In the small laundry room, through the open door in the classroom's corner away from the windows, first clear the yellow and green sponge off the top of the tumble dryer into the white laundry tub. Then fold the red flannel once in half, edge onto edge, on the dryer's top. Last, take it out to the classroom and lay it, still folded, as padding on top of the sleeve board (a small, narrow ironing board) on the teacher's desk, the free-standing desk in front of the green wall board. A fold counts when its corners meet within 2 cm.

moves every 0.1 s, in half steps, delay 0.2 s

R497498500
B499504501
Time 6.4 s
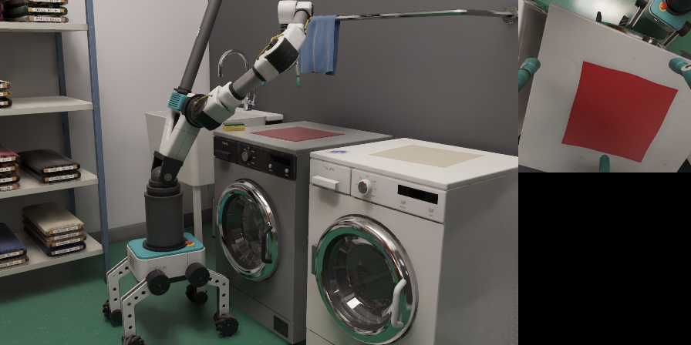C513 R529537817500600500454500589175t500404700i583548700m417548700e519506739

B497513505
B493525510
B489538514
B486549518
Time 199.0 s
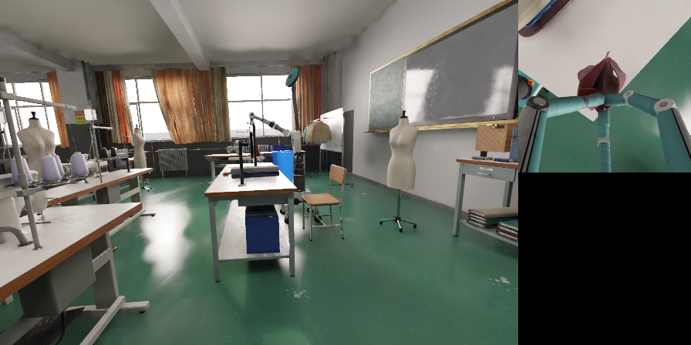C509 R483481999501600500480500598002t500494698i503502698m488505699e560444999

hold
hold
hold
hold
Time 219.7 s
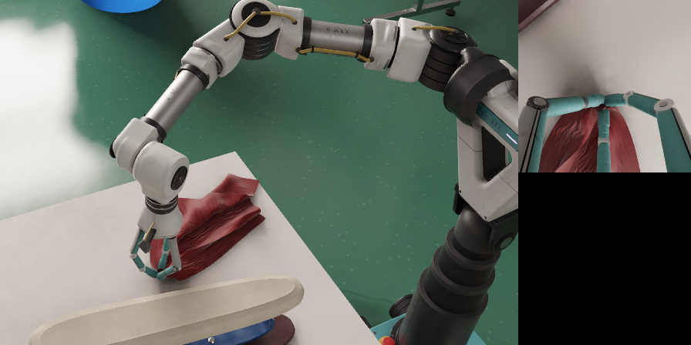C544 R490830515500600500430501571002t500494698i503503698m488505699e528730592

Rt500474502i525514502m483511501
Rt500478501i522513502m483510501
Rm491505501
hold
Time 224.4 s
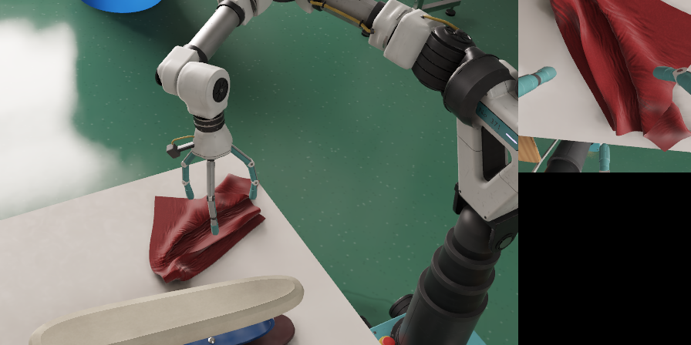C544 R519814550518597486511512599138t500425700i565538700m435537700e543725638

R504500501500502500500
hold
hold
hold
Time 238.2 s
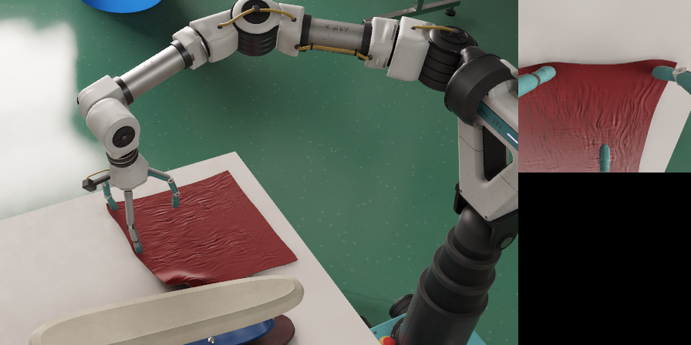C544 R478829550519598511499489599138t500424700i565537700m434538699e528734601

hold
Rt500500499
R502502501i506500499
R502494501
R502482501t500501500
R503468502t500501501e500486500
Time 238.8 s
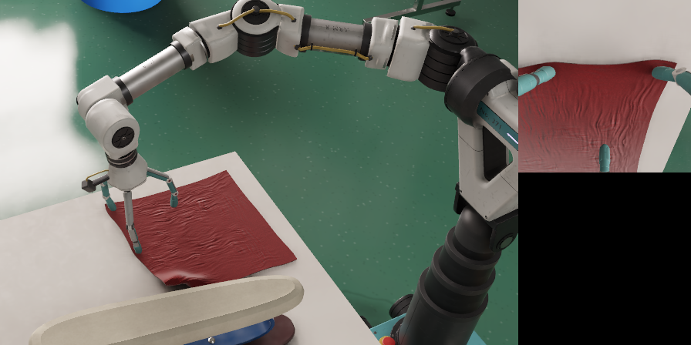C544 R478829550519598511498489599138t500424699i565537700m434538699e528734600

R504458501i503501500e498478496
R504458501i497501500e498482496
R503466500i495501500
R503478500
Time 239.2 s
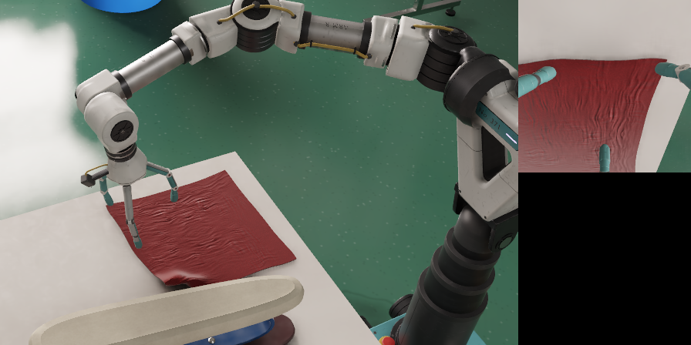C544 R478825551519597512497489599141t500425699i570537699m434538699e528732601

Ri498500501
hold
hold
R503494500
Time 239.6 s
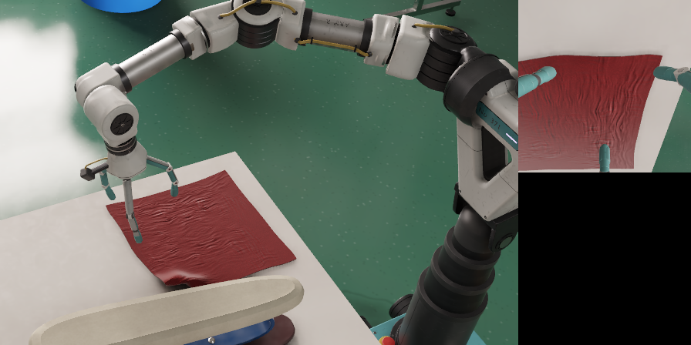C544 R478821551519597511497489599138t500425700i565538700m434538699e529729601

R503480500500498500500t500506500i495497500m506497500
R500464500500494500500t500512500i490494500m510494500
R494460501496484502500t500512500i490495500m511494500
R489466502495474504500t500512500i490494500m511494500
R485478504492466504500t500512500i490494500m511494500
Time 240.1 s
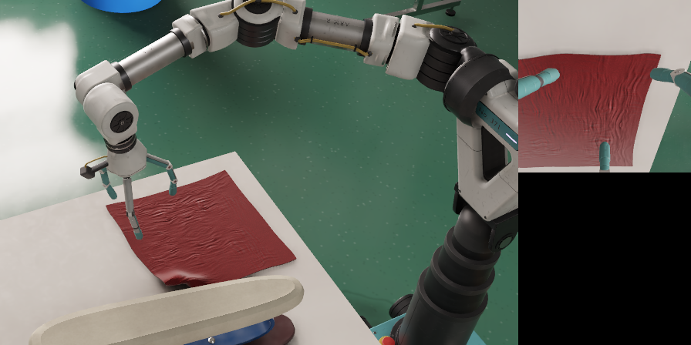C544 R477819551519597512496489599125t500432700i560534700m440535699e529728601

R485488504492462504500t500512500i490494500m511494500
R483494503492462504500t500512500i490494500m510494500
R483496503492462504500t500512500i490494500m510494500
R482496505492462504500t500512500i490494500m510494500
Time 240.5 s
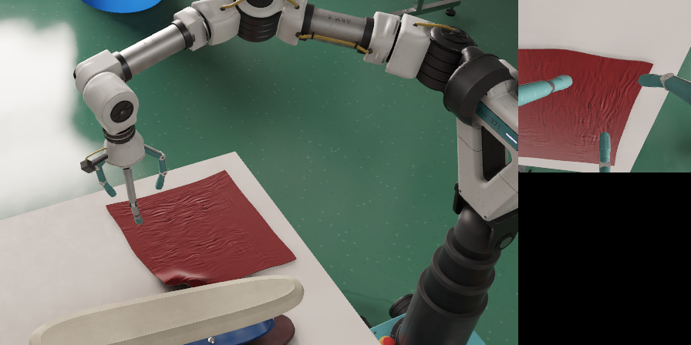C544 R475815551515598511479492597092t500448700i546527700m455526699e529727603

R484496506492462504500t500505500i490494500m509495500
R484496506491462506500t500505500i495497500m504497500
R484496506493462507500t500501500i499500500m501499500
R484496506494462505500t500507499i494497499m506496499
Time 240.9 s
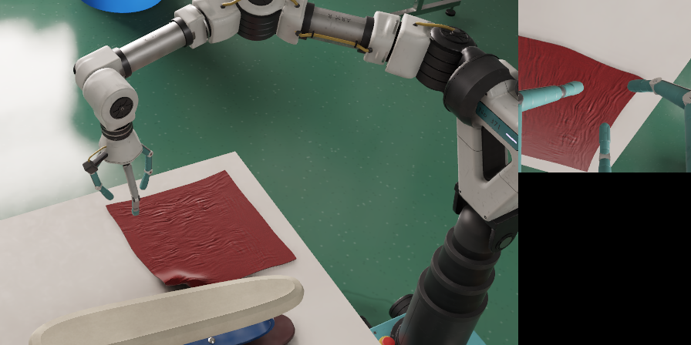C544 R471815552511599509458496591063t500463700i533519700m467519699e529727604

R482496505492462504500t500501500i498499500m502499500
R482496505492462504500t500504499i494496499m505497499
R483496507492462504500t500498500i502501500m498501500
R484496506491462506500i502501500
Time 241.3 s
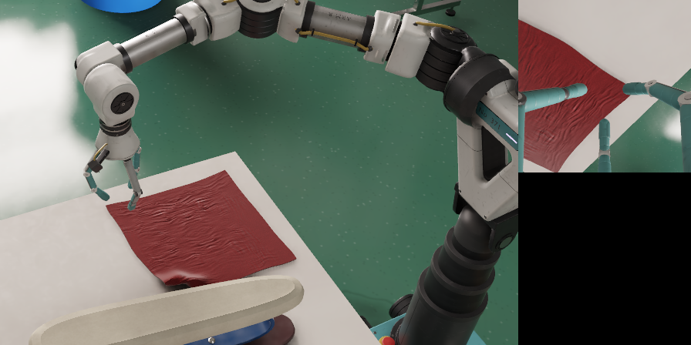C544 R467815553506600507438498579052t500468699i528516699m472516699e530727606

R484496506491462506500m497502501
R485496504494466505500
R489496505495474504500
R493496503498484503500
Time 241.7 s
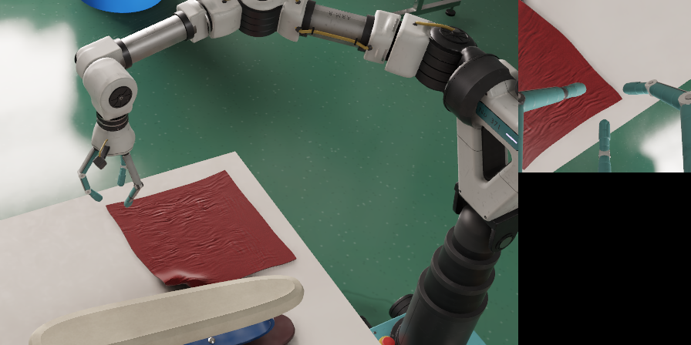C544 R463815553502600502422500563055t500466699i529517699m471517699e530728609

hold
hold
R504496498500500500500
hold
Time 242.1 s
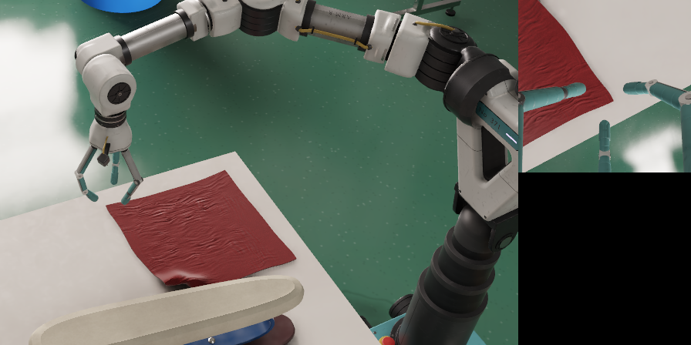C544 R461815554500600500415500553056t500466699i530517699m470517700e530728610

hold
R504512498
R505528496500498500500
R505544496
R503550495e496522485
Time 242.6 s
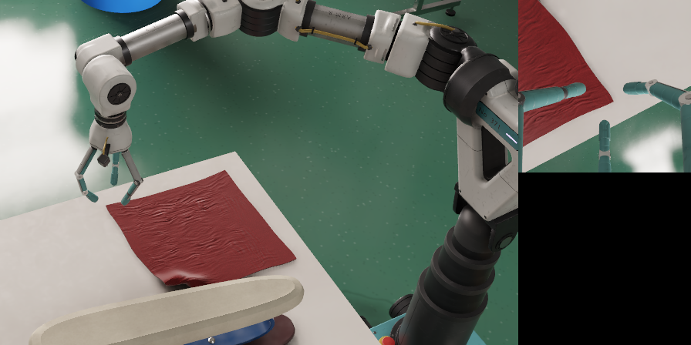C544 R461816554500600500415500553056t500466699i530517699m470517700e530728610

R505546496
R505538496
R504534498
R503532500
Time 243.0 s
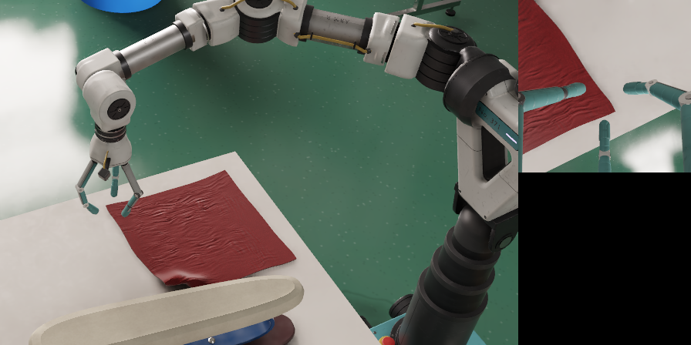C544 R462824553500600500415500552056t500466699i530517699m470517700e530731608

R503532500
R503526500
R506518499
hold
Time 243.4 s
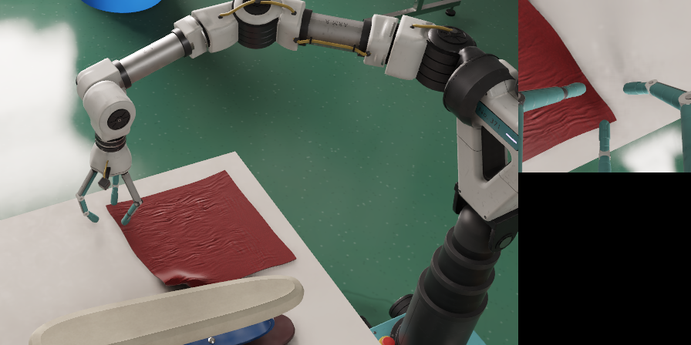C544 R462830553500600500415500552056t500466699i530517699m470517700e530734607

R503504500
hold
Rt500499501
Rm501499500
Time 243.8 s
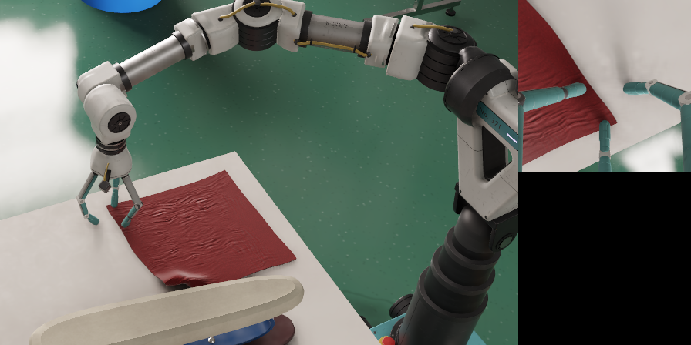C544 R462831553500600500415500552056t500466699i530517699m470518699e530735607

Rt500504500i496498500m504498500
R504504501t500505500
R506504502i496498500
Rt500504500i496498500m504498500
R508504503t500504500i496498500m503497500
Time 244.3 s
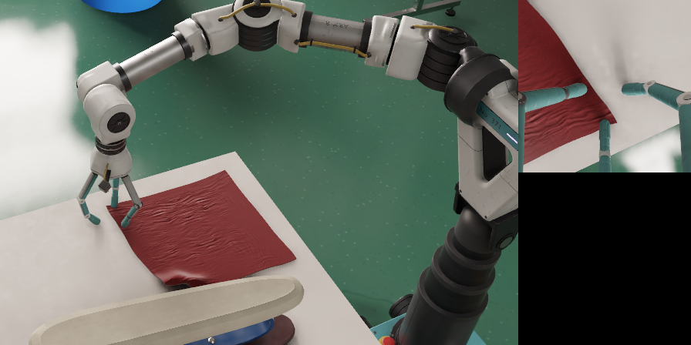C544 R462831553501600500415500552051t500468699i527515699m471517699e530735607

Rt500504500i496498500m503497500
R508504503t500504500i496498500m503497500
R507504505t500504500i496498500
R507504505t500504500i496498500m503497500
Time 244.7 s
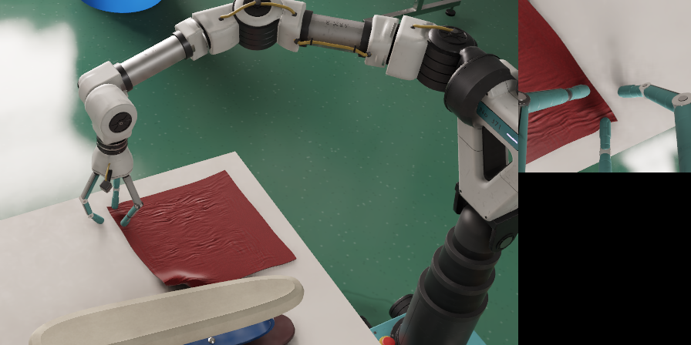C544 R462831553500600500415500552043t500472699i522513699m474516699e530735608

R507504505t500504500i496498500
R507502505t500504500i497498500m503497500
R507502505t500504501i497498501m502498501
R508504506t500504501i497498501m502498501
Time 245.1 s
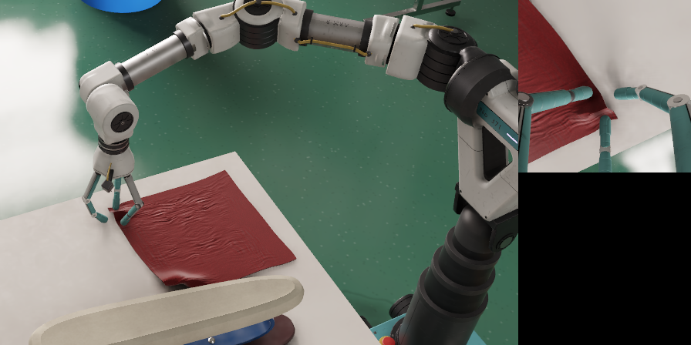C544 R463831553500600500415500552034t500476699i517510699m478514699e530735608

Rt500505500i496497500m503497501
R508504506t500506499i495497499m503497500
Rt500506500i495497500m504497500
R507504505i496497500m504497500
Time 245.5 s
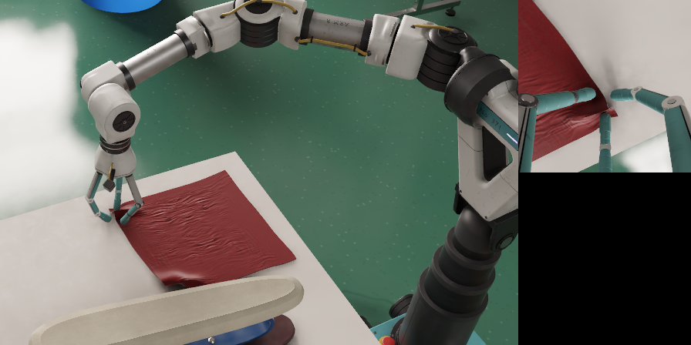C544 R464831554500600500415500552025t500480700i513507700m481512699e530735609

Rt500504500i496497500m503497500
Rt500505500i495497500m503497500
Rt500505500i495498500m503497500
Rt500505500i495497500
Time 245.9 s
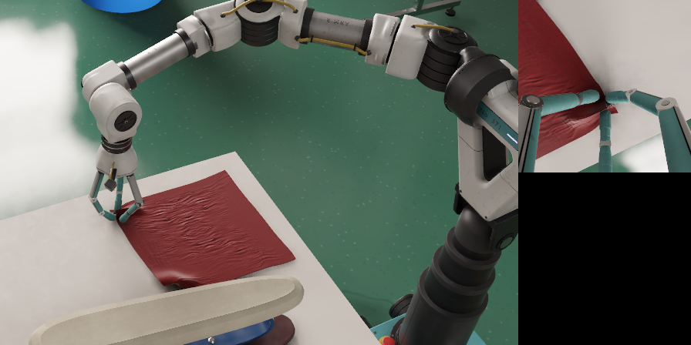C544 R464831554500600500415500552014t500486700i507504700m485510699e530735610

Rt500500499i494497499m504498500
Rt500499500m504497500
hold
Rm502499500
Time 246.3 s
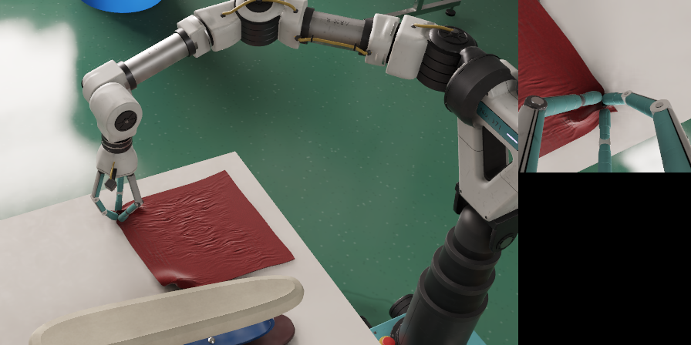C544 R464831554500600500415500552007t500489699i503501700m487508699e530734610

Rt500507498i489495495m510495497
R504502501t500513495i481490491m517491493
R506486502t500517493i477488488m521488490
R511466505t500515494m520489491
R527440514
R544422524
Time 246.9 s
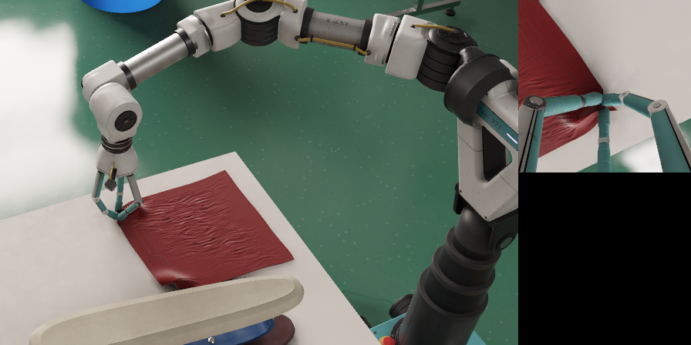C544 R464831554500600500415500552002t500492698i500499699m489505699e530734611

R564418535
R577426539499500502500
R587442546497500505500
R594458551493500510500e558488613
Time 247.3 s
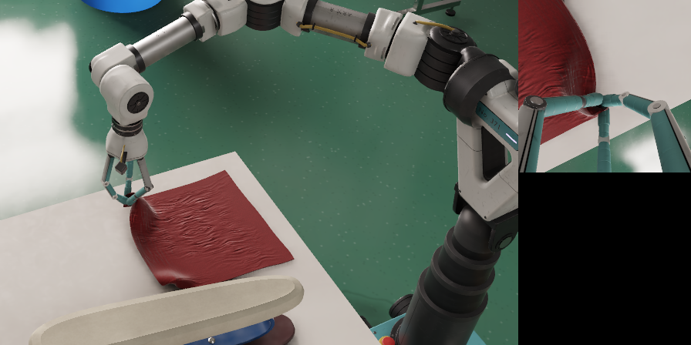C544 R470820558500600500415500552000t500492697i500499699m490505698e533729620

R599480557491500516500e572498623
R601496561488500521500
R600514562485500526500
R593522562482500529500
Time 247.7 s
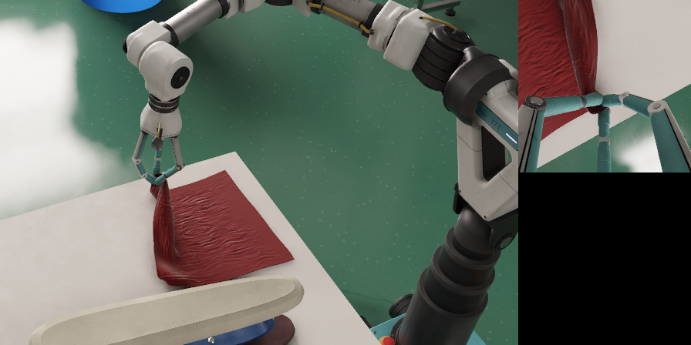C544 R485812566493600497415496552000t500492697i500499699m490505698e543726639

R577524551483500527500
R559518538487500522500
R534512521
hold
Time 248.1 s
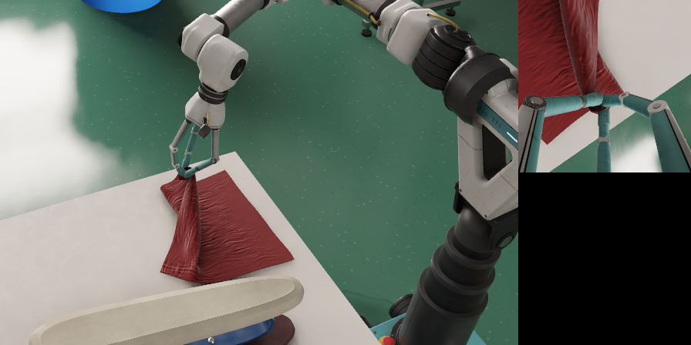C544 R499816576477596488416487553000t500492697i500499699m490505698e561731660

hold
R503498500
hold
hold
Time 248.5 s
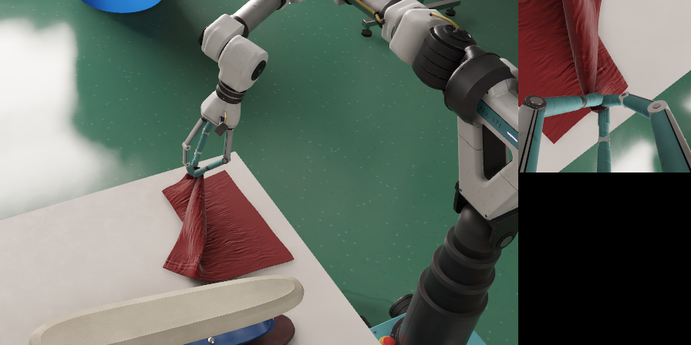C544 R503817578471595485417484553000t500492697i500499699m490505698e568734665

hold
R504498501499500502500
R514506507494500508500
R526516515491500516500
R541528526486500527500e590530553
R552534531483500532500e616538561
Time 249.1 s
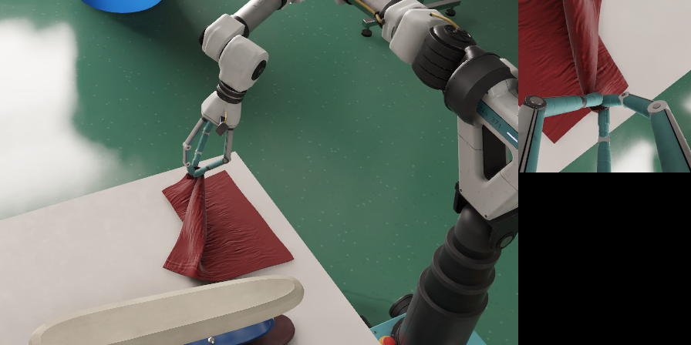C544 R503818579471594484417483554000t500492697i500499699m490505698e569734666

R559538534482500533500e631542560
R560534532483498532500
R553528525485498526500
R542522520488500521500
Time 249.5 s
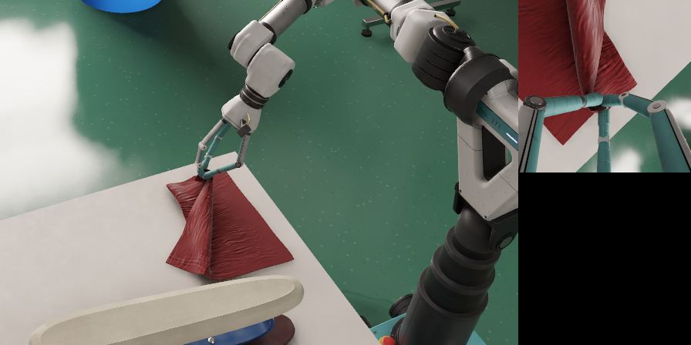C544 R509823583455586476421474556000t500492697i500499699m490505698e586740675

R526512511
R514506505495500507500
hold
hold
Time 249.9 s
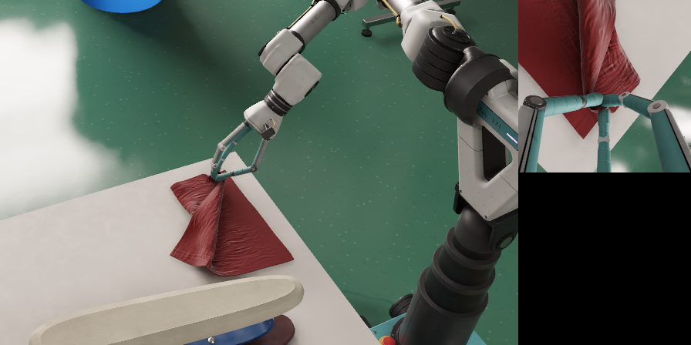C544 R516827587444577470425468558000t500492697i500499699m490505698e602743680

R503498500
hold
Rt500509497i483491491m515492494
Rt500496500i501501497m503500498
Rt500482502i520512500m488508501
Rt500478502i526516501m483511502
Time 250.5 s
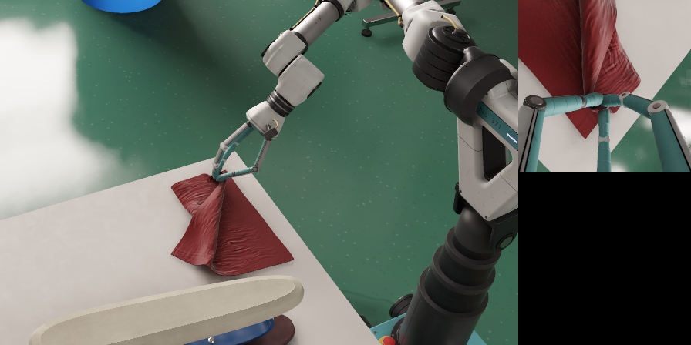C544 R516827587444577469425468558000t500492697i500499699m490505698e604743681

Rt500482501i523515501m483509502
Ri510506500m492504500
Rt500496500m498501500
hold
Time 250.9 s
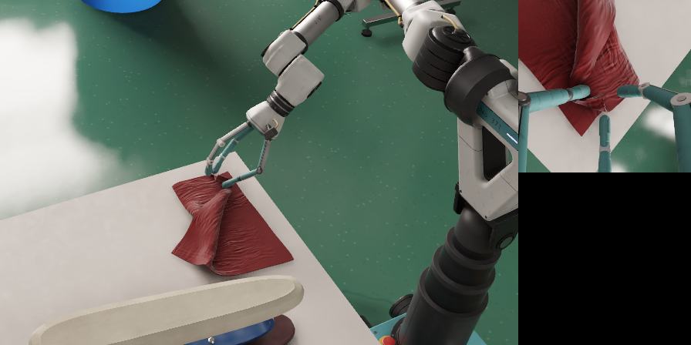C544 R516827587444577469425468558046t500470699i525514700m475515700e604743680

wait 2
R514486505t500491501i506503500m494503500
R525472510501502498500t500485500i509505500m491505500
R535454512501510496500t500485500e548502509
R534444507500518490500t500491500e533508506
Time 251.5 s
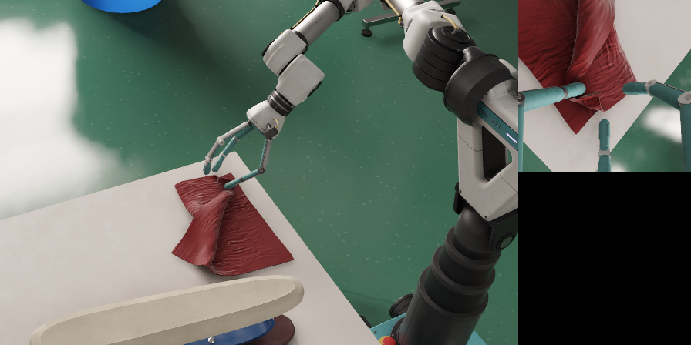C544 R517826587444577469425468558060t500462700i531518699m469518700e604743681

R521448498499528484500t500499500
R508460489498534479500t500505500
R497470481496536478500t500506500
R490474479497538476500t500504500
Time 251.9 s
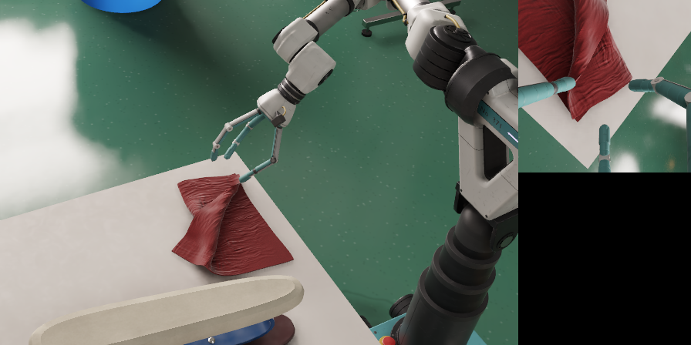C544 R522818589446580475430473566075t500452699i536521699m464521699e609744681

R488476479499538477500t500502500
R489476478499538477500
R489478478498538479500
R489478478498538479500
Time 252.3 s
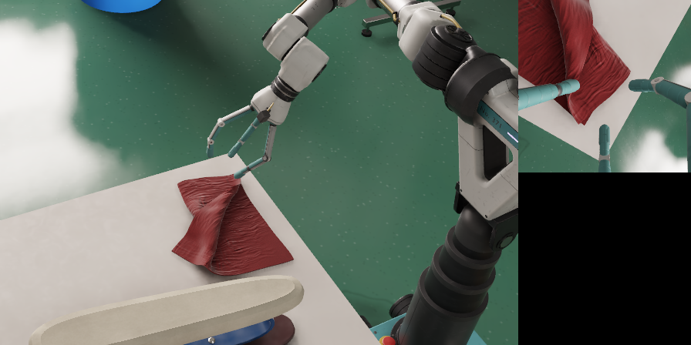C544 R521815586453587484443484581072t500457699i536521699m464521699e595742678

R489478478498538479500
R486476478497538476500
R488478479497538476500
R488478479497538476500
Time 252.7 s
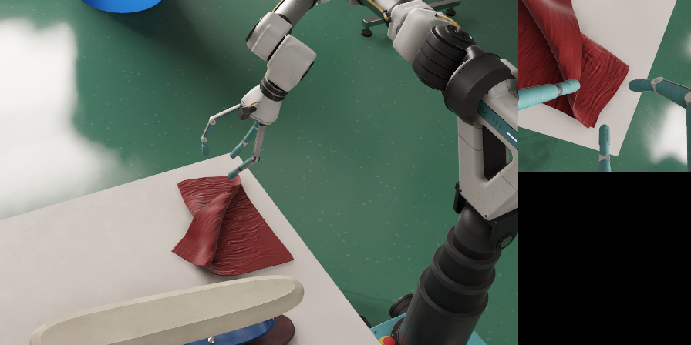C544 R519812583462592493461491592071t500457699i536521699m464521699e580737672

R488478479498538479500
R486478478498538479500
R487478481498538479500
R487480481496538478500
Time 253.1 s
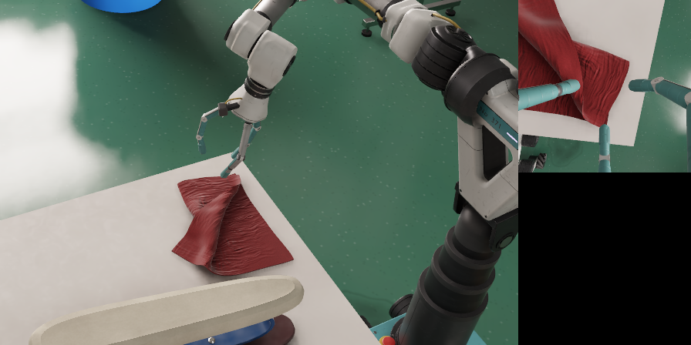C544 R517809580474597498482497598071t500457699i536521699m464521699e568733666

R487480481496538478500
R487480481496538478500
R488480482498536479500e467482470
R489482485499532480500e474484475
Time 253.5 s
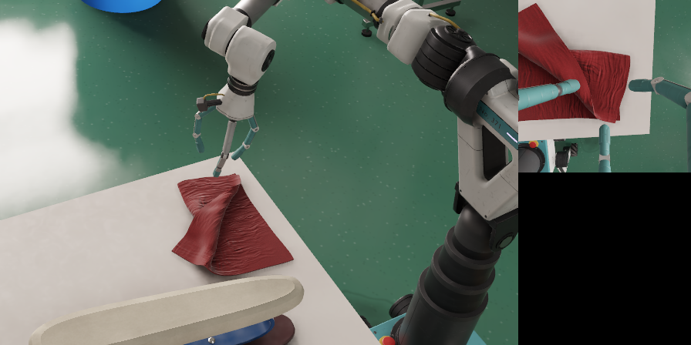C544 R515806577487599500505500600071t500457699i536521699m464521699e561730659

R492484487499526484500e479486478
R494488491498520489500
hold
hold
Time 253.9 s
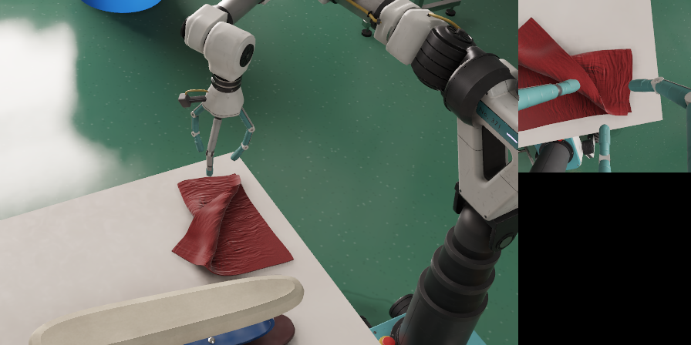C544 R514803575498600500523500597071t500457699i536521699m464521699e555727654

hold
R503498500500506500500t500503500i498499500m502499500
R502500501500514500500t500505500i496498500m504498500
R502502504500526500500t500505500m504498500
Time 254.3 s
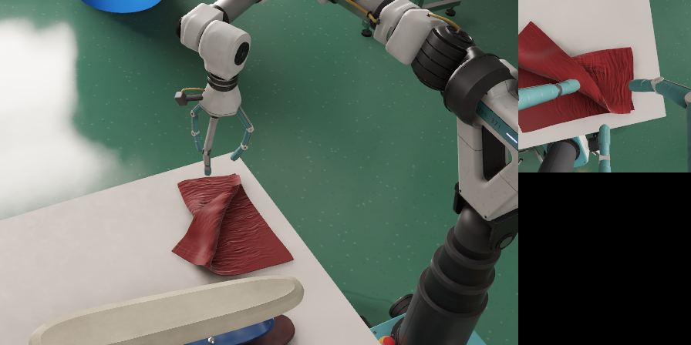C544 R513803575500600500526500596071t500457699i536521699m464521699e555727653

R503506507500536500500t500501500i499500500m501500500
R504508508500544500500t500505499i494496499m507496499
R503508509500548500500t500502500i498499500m502499500
R503508509500548500500t500504499i495497499m505497499
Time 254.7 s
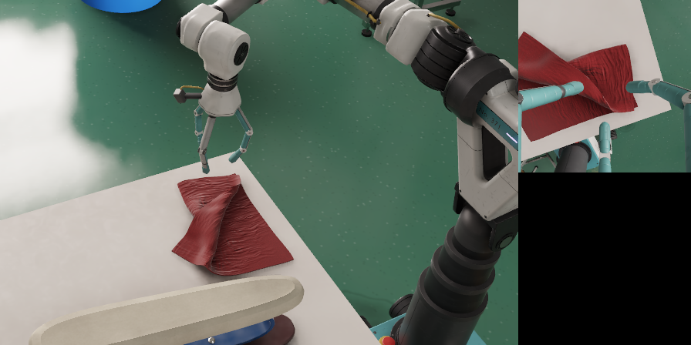C544 R513804575500600500541500591063t500462699i533519699m467519700e555727654

R503508509502548501500t500499501i501501501m498501501
R503508509502548501500
R501508508502550501500
R501508508500550500500
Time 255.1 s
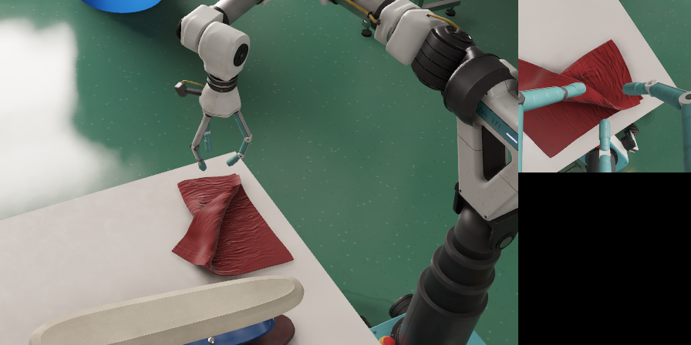C544 R514806577500600500565500576056t500465699i529517699m470517700e556728655

R503508509500550500500
R503508509500548500500
R503508509500548500500
R503508509500548500500
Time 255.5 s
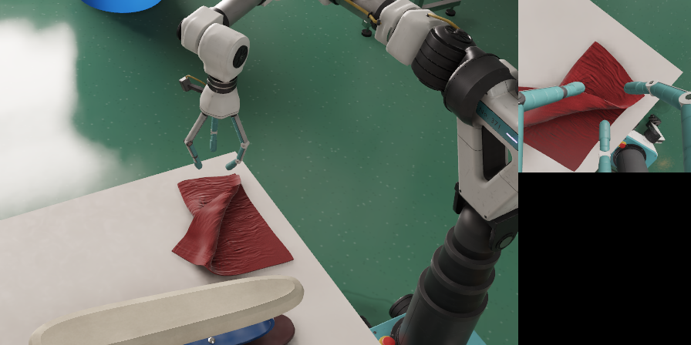C544 R513808579500600500585500553058t500464700i530518700m469518700e557729656

R502508511500550500500
R502508511500550500500
R501508508500548500500
R501508508502548501500e506498509
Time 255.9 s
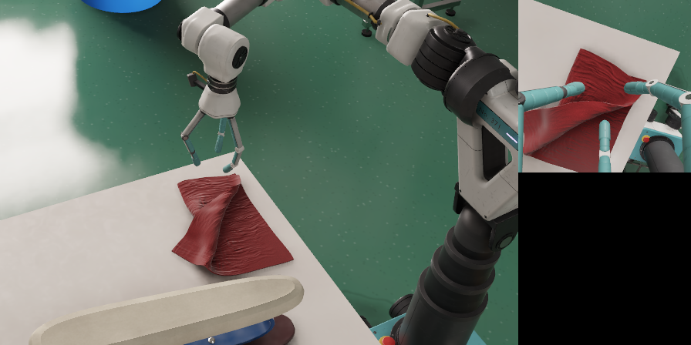C544 R514809581501600500596499527058t500464700i530518700m469518700e558730657

R503508509502548501500
R503508509502550501500
R503510509500550500500
R503510509500550500500
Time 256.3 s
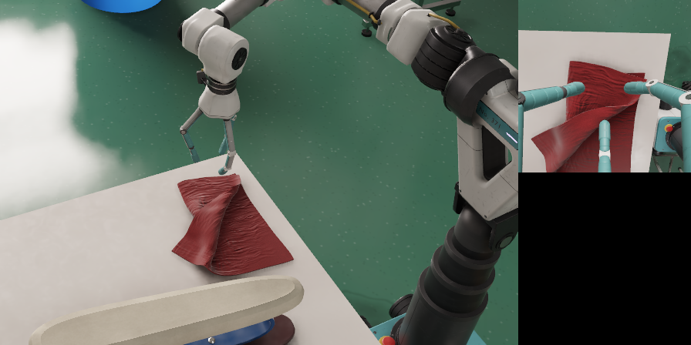C544 R513811582500600500600500498058t500464700i530518700m469518700e559730658

R501510508500548500500
R503508509500548500500
R503510509500548500500
R503510509500548500500
